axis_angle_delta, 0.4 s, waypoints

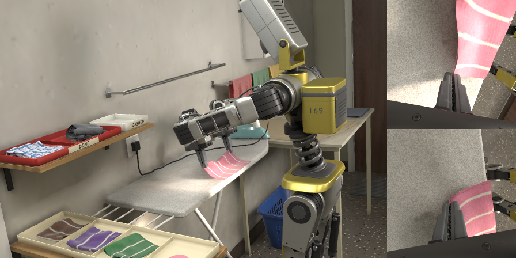R 437 -206 930, -23 0 -97, -97 -1 23, 2. L 437 16 932, -23 0 -97, -97 0 23, 2. Base. Camera -522 1469 1513, 55 -80 -24, -83 -54 -10

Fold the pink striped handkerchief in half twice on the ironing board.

right position: 2.5 0.0 -2.3; rotation: 0.04 1.00 0.00 2.0; gripper: 0.1
left position: 2.6 0.1 -2.5; rotation: -0.01 1.00 0.01 2.0; gripper: 0.0
base: 0.0 0.0 0.0
